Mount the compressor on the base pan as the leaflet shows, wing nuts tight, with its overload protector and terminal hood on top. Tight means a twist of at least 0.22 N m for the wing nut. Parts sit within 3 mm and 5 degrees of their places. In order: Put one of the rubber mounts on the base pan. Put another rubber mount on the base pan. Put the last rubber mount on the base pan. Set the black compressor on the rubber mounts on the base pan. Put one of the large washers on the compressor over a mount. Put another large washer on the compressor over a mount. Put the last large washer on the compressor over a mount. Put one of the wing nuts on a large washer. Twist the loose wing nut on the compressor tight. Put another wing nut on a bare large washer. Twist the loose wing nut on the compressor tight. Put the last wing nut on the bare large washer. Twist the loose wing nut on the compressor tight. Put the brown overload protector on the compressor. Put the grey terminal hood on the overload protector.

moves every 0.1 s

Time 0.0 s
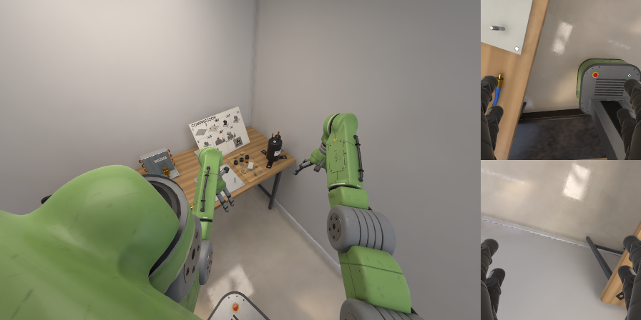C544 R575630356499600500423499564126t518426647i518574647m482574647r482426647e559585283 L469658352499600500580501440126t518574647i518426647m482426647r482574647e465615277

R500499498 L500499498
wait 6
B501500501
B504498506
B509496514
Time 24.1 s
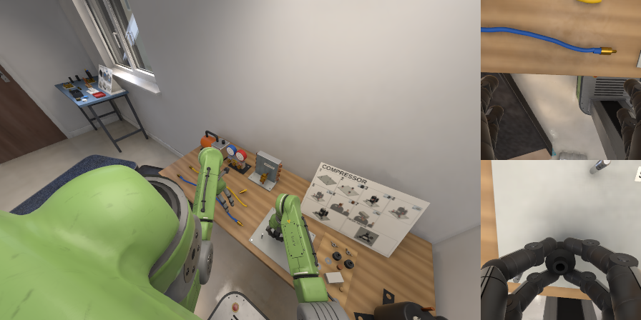C544 R536689324501600501585499447005t519489645i518510645m482510645r482490645e541623246 L469659352499600500580501440126t518574647i518426647m482426647r482574647e465616277

R464482499t499502499i500496498r500503499
R472490499500498501500m500499499r500502499
R480501499500498501500i500497498
R489505499i500496499r500503499
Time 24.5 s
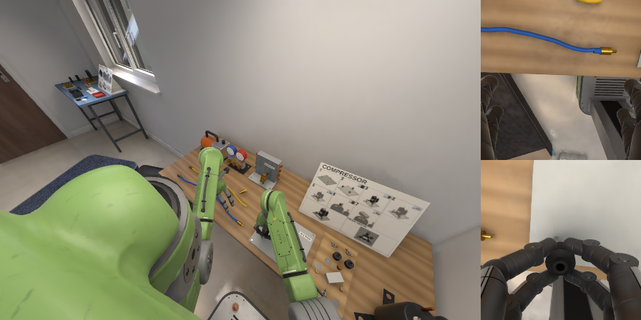C544 R523685324501600500586499449006t519489645i518511645m482510644r482490645e537622247 L469659352499600500580501440126t518574647i518426647m482426647r482574647e466616277

R496502499500499500500t500504498i500494498m500496499r500505498
R500500499t500505498i500492497m500494498r500507497
Ri500491496
hold
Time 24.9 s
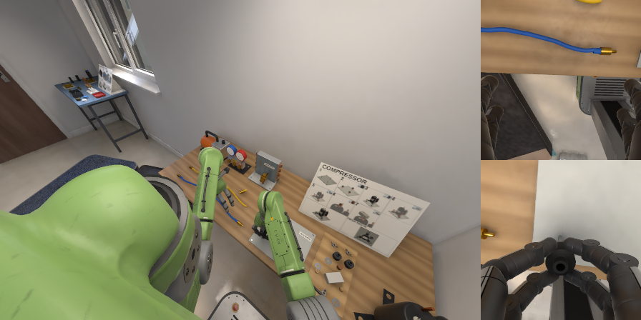C544 R522686324501600500586499450005t519489645i518510645m482510644r482490645e536622247 L469659352499600500580501440126t518574647i518426647m482426647r482574647e465616277

Ri500492497
hold
R500501499i500493497m500496498r500506498
R500503499
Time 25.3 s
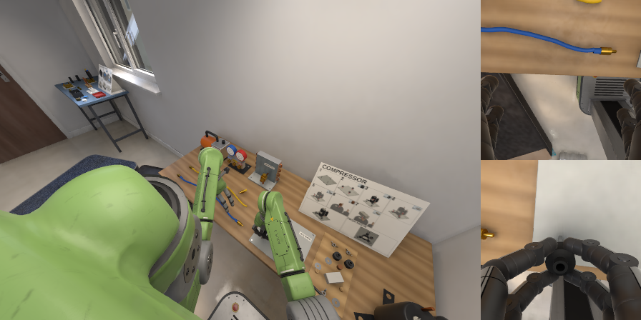C544 R522686324501600500586499450005t519489645i518510645m482510644r482490645e536622247 L469659352499600500580501440126t518574647i518426647m482426647r482574647e465616277

R500503499
R500502498
R501502499
hold
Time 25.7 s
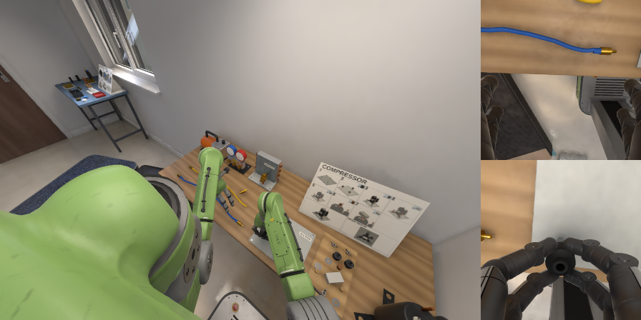C544 R522688324501600500586499450005t519489645i518510645m482510644r482490645e536623247 L469659352499600500580501440126t518574647i518426647m482426647r482574647e465616277

R501501499
R500501498m501496499r501505498
R498500498
R497500498
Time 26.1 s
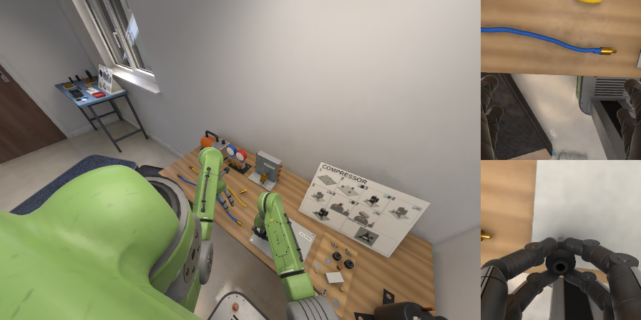C544 R522688324501600500586499450005t519489645i518510645m482510644r482490645e536623247 L469659352499600500580501440126t518574647i518426647m482426647r482574647e465616277

R499500500
R500500501
R500502500t499503499i501494498m501497499r501504498
R501502499i501494498m501497499
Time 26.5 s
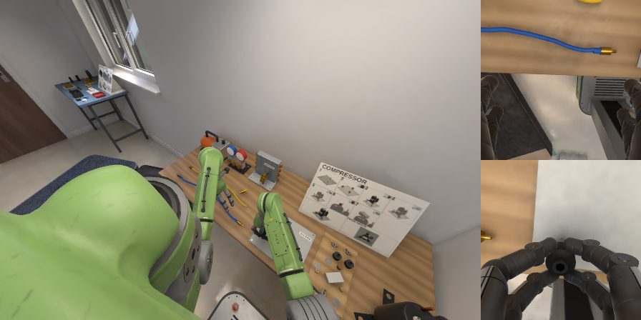C544 R522689324501600500586499450005t519489645i518510645m482510645r482490645e536623248 L469659352499600500580501440126t518574647i518426647m482426647r482574647e465616277

Ri501494498m501497499r501504499
Ri501494498r501504499
R500500499i501494498m501498500r501503499
Rt499503499i501495498m501498500r501503499
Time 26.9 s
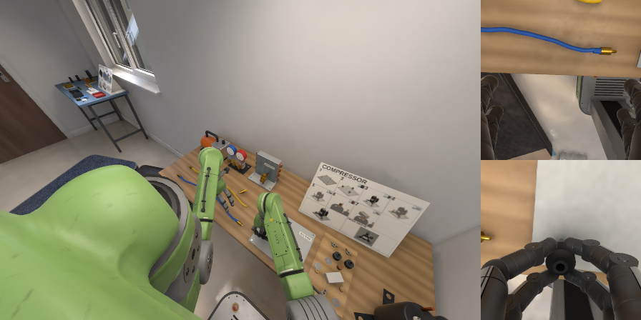C544 R522689324501600500586499450005t519489645i518511645m482510645r482490645e536623248 L469659352499600500580501440126t518574647i518426647m482426647r482574647e465616277

R500501498t499502499i501496498m501499500r501502499
R500507498i501496498m501499499r501502499
R500514498t499501499i501497498m501500499r501501499
R500516499m501499499r501502499
